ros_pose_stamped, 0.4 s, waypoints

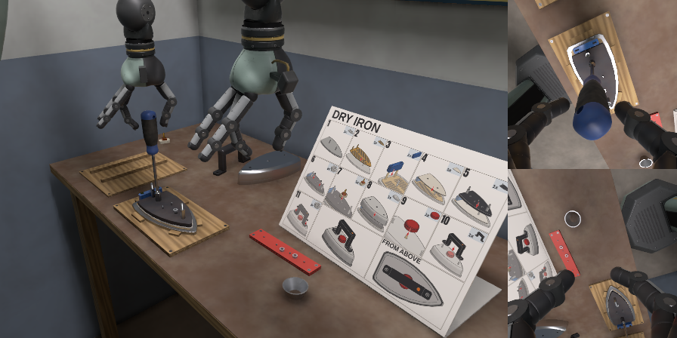R 380 -311 304, 0 0 -100, -90 43 0, 36, tips 0 -28 145, 23 102 130, 0 26 146, -23 102 129. L 460 75 238, 0 0 -100, 80 -60 0, 46, tips 0 32 145, 23 -103 129, 0 -31 147, -23 -101 130. Base. Camera -101 -686 550, 70 57 -43, 63 -78 -1
right_pose: {position: {x: 0.3803, y: -0.3113, z: 0.3036}, orientation: {x: -0.536, y: 0.844, z: 0.000, w: 0.001}}
right_gripper: {position: 0.0359}
right_thumb: {thumb_x: 0.0000, thumb_y: -0.0276, thumb_z: 0.1448}
right_index: {index_x: 0.0230, index_y: 0.1019, index_z: 0.1298}
right_middle: {middle_x: 0.0000, middle_y: 0.0261, middle_z: 0.1465}
right_ring: {ring_x: -0.0230, ring_y: 0.1020, ring_z: 0.1294}
left_pose: {position: {x: 0.4599, y: 0.0754, z: 0.2376}, orientation: {x: 0.895, y: 0.446, z: 0.000, w: 0.001}}
left_gripper: {position: 0.0456}
left_thumb: {thumb_x: 0.0000, thumb_y: 0.0323, thumb_z: 0.1445}
left_index: {index_x: 0.0230, index_y: -0.1026, index_z: 0.1292}
left_middle: {middle_x: 0.0000, middle_y: -0.0310, middle_z: 0.1465}
left_ring: {ring_x: -0.0230, ring_y: -0.1013, ring_z: 0.1304}
base: {forward: 0.0000, left: 0.0000, turn_left: 0.000}

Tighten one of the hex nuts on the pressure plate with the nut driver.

right_pose: {position: {x: 0.3803, y: -0.3115, z: 0.3036}, orientation: {x: -0.536, y: 0.844, z: -0.001, w: 0.001}}
right_gripper: {position: 0.0365}
right_thumb: {thumb_x: 0.0000, thumb_y: -0.0281, thumb_z: 0.1452}
right_index: {index_x: 0.0230, index_y: 0.1025, index_z: 0.1294}
right_middle: {middle_x: 0.0000, middle_y: 0.0262, middle_z: 0.1464}
right_ring: {ring_x: -0.0230, ring_y: 0.1028, ring_z: 0.1286}
left_pose: {position: {x: 0.4605, y: 0.0759, z: 0.2369}, orientation: {x: 0.612, y: 0.791, z: 0.000, w: 0.000}}
left_gripper: {position: 0.0461}
left_thumb: {thumb_x: 0.0000, thumb_y: 0.0327, thumb_z: 0.1445}
left_index: {index_x: 0.0230, index_y: -0.1019, index_z: 0.1296}
left_middle: {middle_x: 0.0000, middle_y: -0.0307, middle_z: 0.1464}
left_ring: {ring_x: -0.0230, ring_y: -0.1024, ring_z: 0.1296}
base: {forward: 0.0000, left: -0.0001, turn_left: 0.000}
